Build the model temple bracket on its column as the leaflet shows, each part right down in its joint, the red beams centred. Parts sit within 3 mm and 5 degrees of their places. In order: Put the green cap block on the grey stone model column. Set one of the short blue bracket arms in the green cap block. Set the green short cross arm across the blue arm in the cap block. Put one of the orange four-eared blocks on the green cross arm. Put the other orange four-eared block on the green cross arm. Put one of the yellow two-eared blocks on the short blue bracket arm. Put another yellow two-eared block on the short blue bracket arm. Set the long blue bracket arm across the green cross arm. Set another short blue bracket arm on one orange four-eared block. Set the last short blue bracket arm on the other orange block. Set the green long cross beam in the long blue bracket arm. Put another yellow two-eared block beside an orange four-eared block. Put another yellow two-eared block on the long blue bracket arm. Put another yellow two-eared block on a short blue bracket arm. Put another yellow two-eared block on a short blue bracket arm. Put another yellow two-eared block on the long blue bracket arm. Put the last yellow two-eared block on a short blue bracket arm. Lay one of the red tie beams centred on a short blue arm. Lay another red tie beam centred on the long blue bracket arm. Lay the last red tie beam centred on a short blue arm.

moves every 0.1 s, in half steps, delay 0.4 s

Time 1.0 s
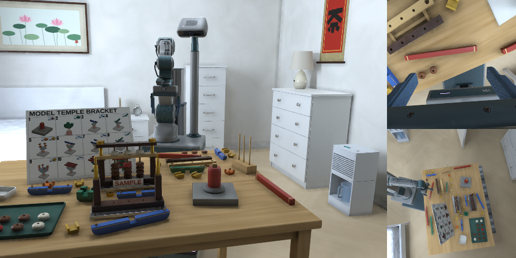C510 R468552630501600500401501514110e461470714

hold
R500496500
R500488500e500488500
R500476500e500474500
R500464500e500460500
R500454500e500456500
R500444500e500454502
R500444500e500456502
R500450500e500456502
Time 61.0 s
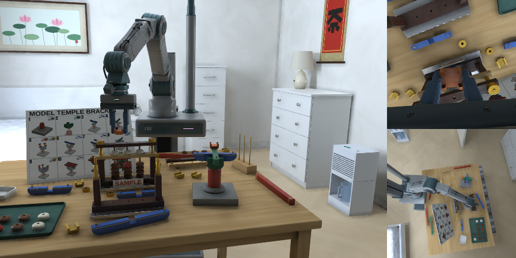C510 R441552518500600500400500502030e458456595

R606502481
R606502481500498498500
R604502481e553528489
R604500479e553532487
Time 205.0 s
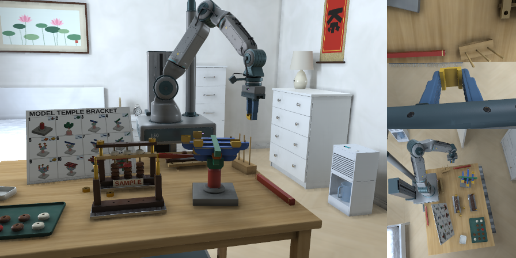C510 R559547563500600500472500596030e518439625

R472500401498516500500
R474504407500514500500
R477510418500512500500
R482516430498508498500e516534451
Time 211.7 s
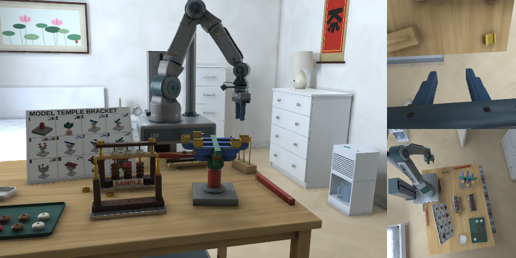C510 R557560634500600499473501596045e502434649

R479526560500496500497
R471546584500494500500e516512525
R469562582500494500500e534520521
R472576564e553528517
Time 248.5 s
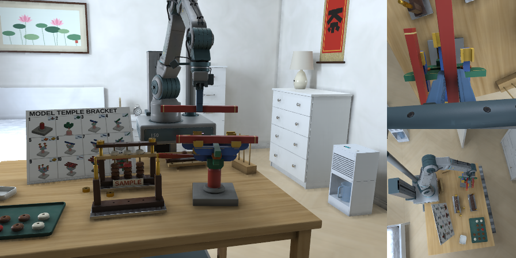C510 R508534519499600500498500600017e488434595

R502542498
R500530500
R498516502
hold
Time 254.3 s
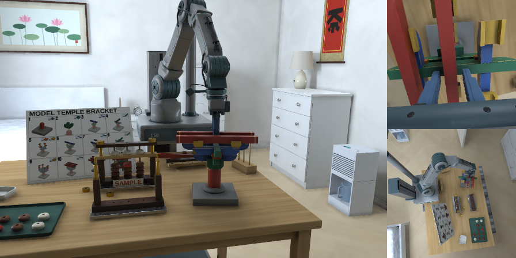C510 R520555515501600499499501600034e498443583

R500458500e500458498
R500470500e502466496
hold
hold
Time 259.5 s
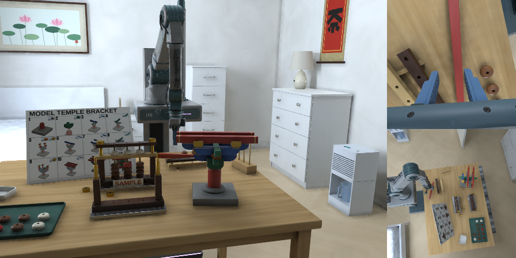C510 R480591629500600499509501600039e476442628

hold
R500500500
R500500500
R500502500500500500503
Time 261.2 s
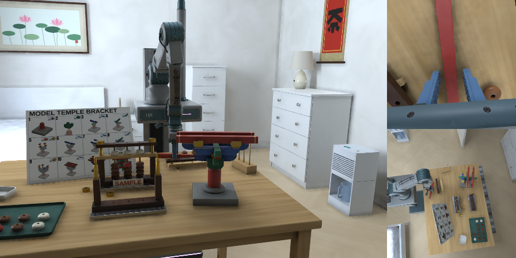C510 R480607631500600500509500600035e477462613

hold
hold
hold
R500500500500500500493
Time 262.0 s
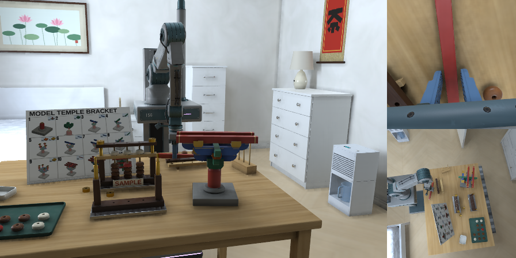C510 R480607631499600500509500600028e478462613

hold
R500500500500500500493
hold
hold
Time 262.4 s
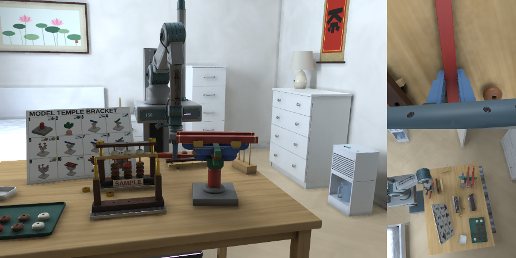C510 R480607631499600500509500600017e478462613

R500488500
R502474498
R502458498
R502448498
R503436492
R505428484
R510420477
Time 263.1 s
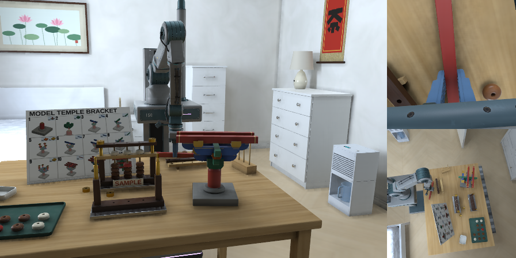C510 R480605631499600500509500600017e478460615

R515412469500498500500
R517406463
R519402462500498500500
R520402456500498500500
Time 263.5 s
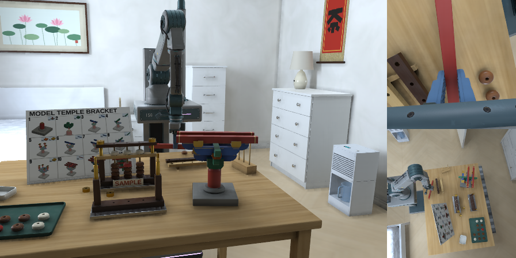C510 R481593629499600500509500600017e477446625

R521406448500498500500
R523416438500496500500
R528426428
R531438418
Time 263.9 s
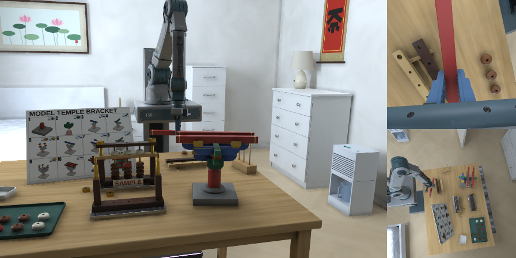C510 R484574623500600500508500600017e479430645

R534448413500498500500
R536460407500496500500
R539470403
R541474401500498500500
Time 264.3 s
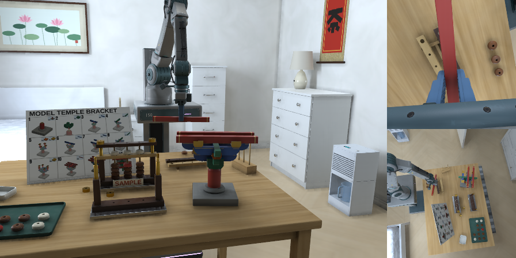C510 R489556611500600500506500600017e479423658

R541476401500498500500
R539478399498496500500
R539480399
R541484399498498498500
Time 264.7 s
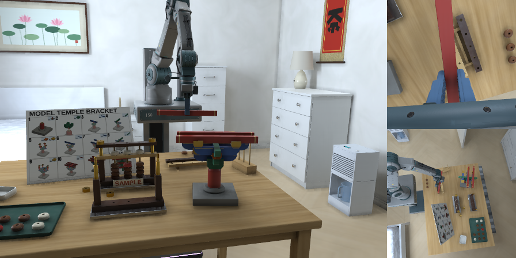C510 R496547592500600500504500600017e482426653

R541488401500498498500
R541492399
R539496397498498500500
R539502401498498500500
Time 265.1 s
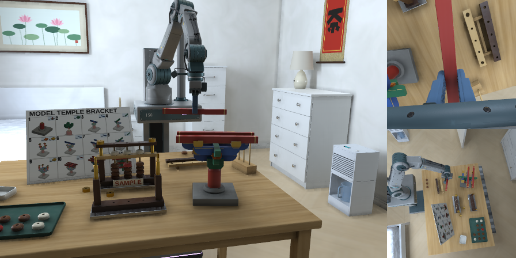C510 R504543571499600500502500600017e487435643

R534506409498498500500
R531512420
R526518432498498498500
R518528451
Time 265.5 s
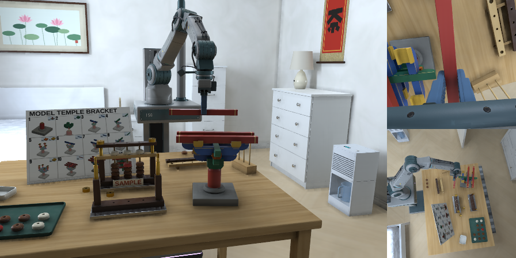C510 R512541551500600501501499600017e491448629

R511534469
R507534485
R503528494
R500516500
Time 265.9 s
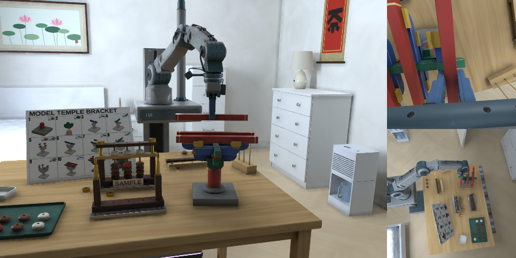C510 R518543534500600500500500600017e493467617

hold
hold
hold
R502502500500500502500
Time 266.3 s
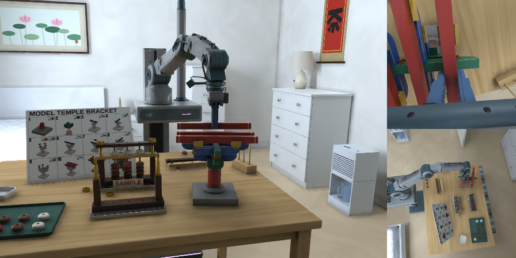C510 R520550530500600500499500600017e493476613

R504504500502498504500
R504506500
R500506500
R498504502
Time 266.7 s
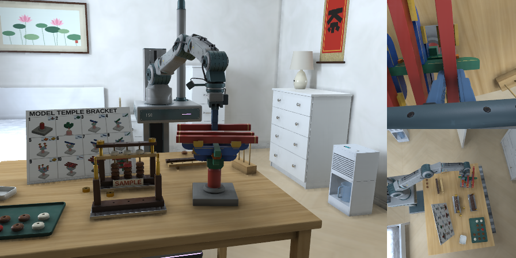C510 R520551530500600500499500600017e493476613

R498502502
hold
hold
hold
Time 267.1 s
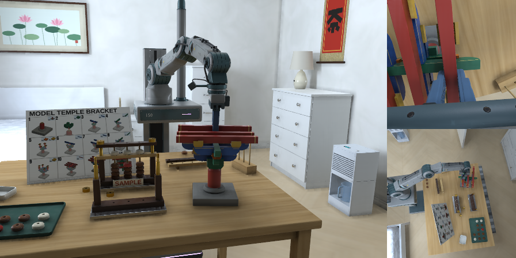C510 R520552530499600501498499600017e493478612

hold
R498502500
R498504500498502498500
R498506500
R500506500
R500508500
R500510500
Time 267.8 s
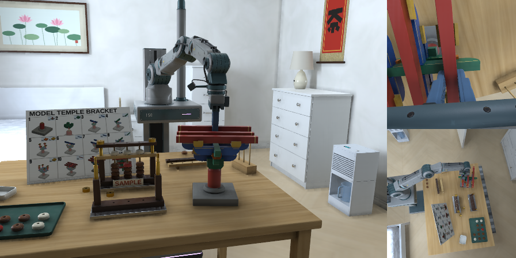C510 R520552530499600500498500600017e493478612

hold
hold
hold
R500500500500500500516
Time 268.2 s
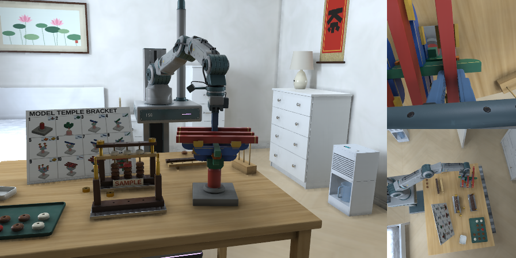C510 R520554530500600500499500600017e493477613

hold
hold
hold
hold
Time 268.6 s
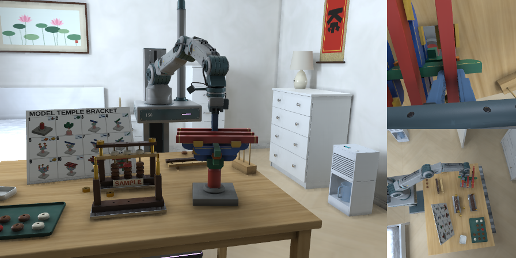C510 R520554530500600500499500600017e493478612

hold
R500490500
R500478502
R500464502
R500456502
R497446506
R491440515500500500512
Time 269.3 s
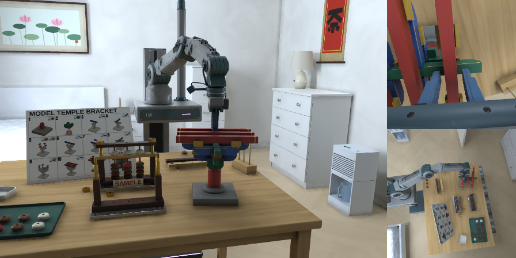C510 R520554530500600500499500600033e493478612

R482448541
R472460564500500500511
R466472585
R464476593500500500512
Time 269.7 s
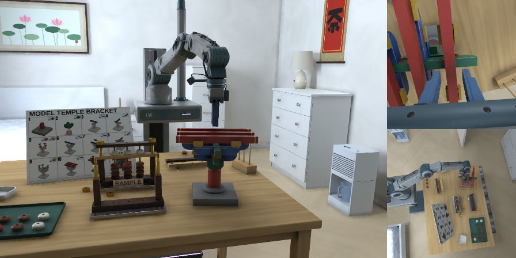C510 R520546530500600500499500600033e493474614

R464482595
R462484595502500500511
R464488591
R465488583
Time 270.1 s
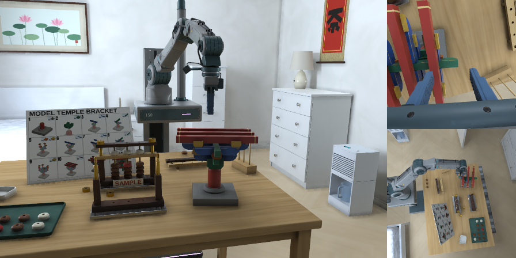C510 R515537542500600499499501600056e492455624

R470490574500500500500
R474490566
R479492556
R482492547
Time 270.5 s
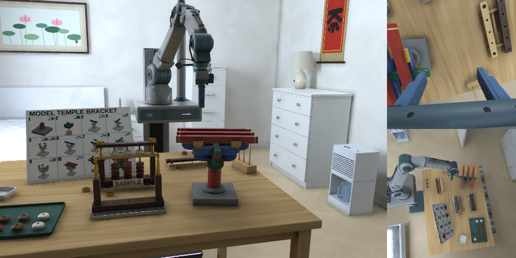C510 R508534561500600499499501600079e488438639

R485494537
R489496529
R492498517
R497500506
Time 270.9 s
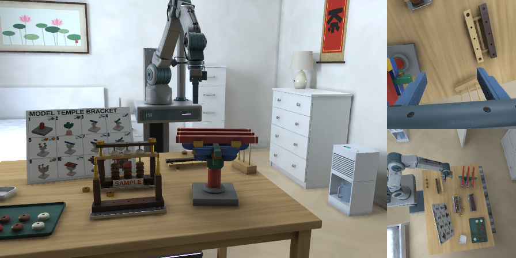C510 R503532575501600499499501600079e483429650

hold
hold
hold
hold
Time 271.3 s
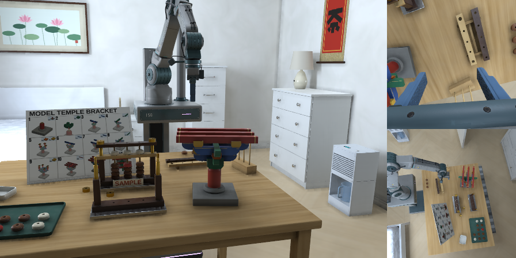C510 R500531581500600499499501600079e481425654

hold
hold
hold
hold
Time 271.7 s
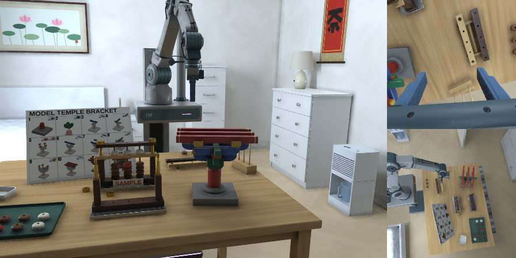C510 R500531581500600499499501600079e481426654

hold
hold
hold
hold
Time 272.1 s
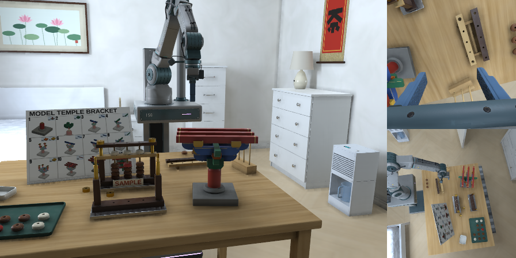C510 R500531581500600499499501600079e481426654

hold
hold
hold
hold
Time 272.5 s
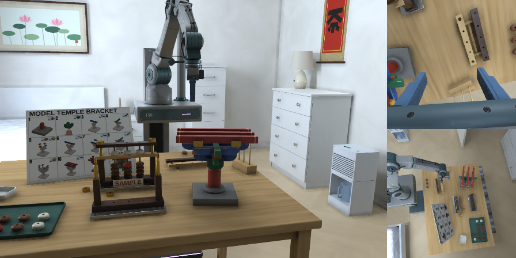C510 R500531581500600499499501600079e481426654

done
